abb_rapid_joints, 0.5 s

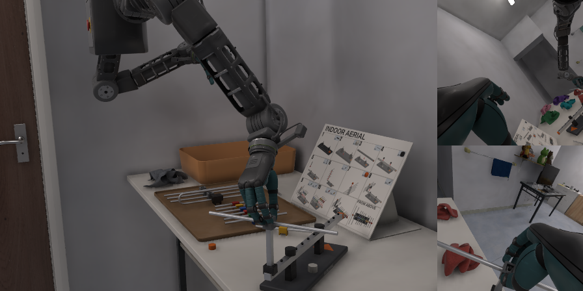R joints -8 91 -48 85 56 -61 167, 209 -753 201, 15 -21 -97, -78 -63 1, 17, tips 14 31 124, 24 62 126, 6 63 125, -10 43 56. L joints -19 26 7 135 96 -63 -58, 359 121 459, 25 -66 -71, -24 67 -70, 96, tips 15 12 123, 21 -106 124, 4 -106 125, -13 -107 122. Torso joints 619. Base. Camera -186 -1776 579, 27 94 -20, 96 -28 -4
T_ROB_R: MoveAbsJ [-8.1,91.0,-48.0,85.5,55.9,-60.9,167.0], vmax, fine, tool0;
T_ROB_R: g_MoveTo 16.7;
T_ROB_R: Set_thumb [14.3,30.8,124.1];
T_ROB_R: Set_index [24.2,61.9,125.6];
T_ROB_R: Set_middle [5.8,63.1,124.9];
T_ROB_R: Set_ring [-10.3,43.1,56.0];
T_ROB_L: MoveAbsJ [-19.1,26.0,6.9,134.6,95.7,-62.6,-58.1], vmax, fine, tool0;
T_ROB_L: g_MoveTo 96.0;
T_ROB_L: Set_thumb [15.1,12.0,123.1];
T_ROB_L: Set_index [21.1,-105.7,124.2];
T_ROB_L: Set_middle [4.0,-106.2,125.3];
T_ROB_L: Set_ring [-12.5,-106.9,121.5];
Set_torso [618.5];
Set_base [0.0,0.0,0.0];

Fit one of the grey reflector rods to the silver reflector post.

T_ROB_R: MoveAbsJ [-5.3,77.4,-46.9,73.1,47.9,-61.3,163.7], vmax, fine, tool0;
T_ROB_R: g_MoveTo 2.1;
T_ROB_R: Set_thumb [17.0,49.8,118.1];
T_ROB_R: Set_index [22.1,52.0,122.3];
T_ROB_R: Set_middle [5.9,55.1,121.3];
T_ROB_R: Set_ring [-10.3,42.2,56.5];
Set_base [0.1,0.0,0.0];
